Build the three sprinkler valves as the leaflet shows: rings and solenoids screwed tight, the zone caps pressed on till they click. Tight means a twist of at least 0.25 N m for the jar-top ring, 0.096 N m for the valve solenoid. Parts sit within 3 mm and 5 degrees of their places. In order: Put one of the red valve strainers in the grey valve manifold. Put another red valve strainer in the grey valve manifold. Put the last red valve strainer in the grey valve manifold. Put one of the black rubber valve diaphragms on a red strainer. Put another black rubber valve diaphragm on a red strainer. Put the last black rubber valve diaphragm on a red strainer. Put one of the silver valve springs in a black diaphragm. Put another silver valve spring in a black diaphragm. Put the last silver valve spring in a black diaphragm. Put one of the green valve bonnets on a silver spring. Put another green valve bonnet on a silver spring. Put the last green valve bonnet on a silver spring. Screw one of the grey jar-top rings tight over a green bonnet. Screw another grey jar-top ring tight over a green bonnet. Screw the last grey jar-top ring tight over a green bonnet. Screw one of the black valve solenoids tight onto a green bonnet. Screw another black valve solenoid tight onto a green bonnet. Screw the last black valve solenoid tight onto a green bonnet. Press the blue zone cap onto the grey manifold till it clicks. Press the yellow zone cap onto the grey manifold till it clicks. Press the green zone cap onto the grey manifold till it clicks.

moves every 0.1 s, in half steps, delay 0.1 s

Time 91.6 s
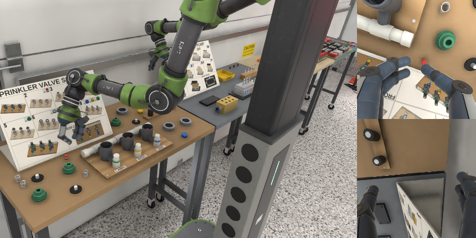C530 R491657639500600500427500568126t500425646i512574647m488574647e537571595 L414676492503600504452505412018t500517644i512482646m488482645e500608470

L477548492m500497501
L482540494
L488530497m500498501
hold
L498508499
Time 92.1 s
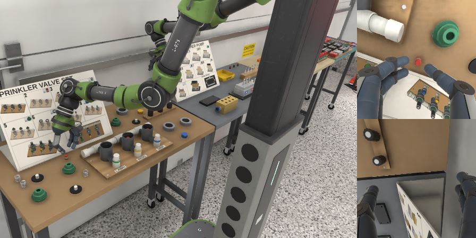C530 R491657639500600500427500568126t500425646i512574647m488574647e537571595 L409685491503600504453505412025t500521645i512480646m488479646e494607472

hold
hold
hold
Lt500499500i500489500m500503500
Li500486502
Li500485502
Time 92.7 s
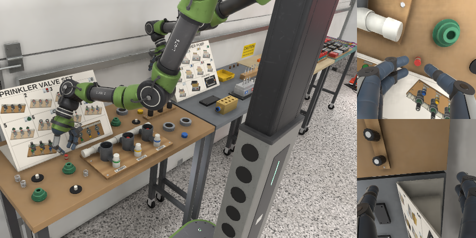C530 R491657639500600500427500568126t500425646i512574647m488574647e537571595 L408686491503600504453505412026t500522645i512477646m488480647e493606472

Li500486501
Li500488499
Li500489499
Li500491499
hold
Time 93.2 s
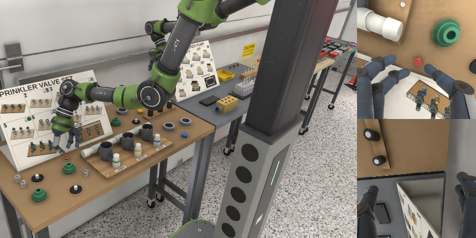C530 R491657639500600500427500568126t500425646i512574647m488574647e537571595 L408686491503600504453505412034t500521645i512456647m488482647e493606472

hold
hold
L501504498
L501512498
L502518497
L502522497
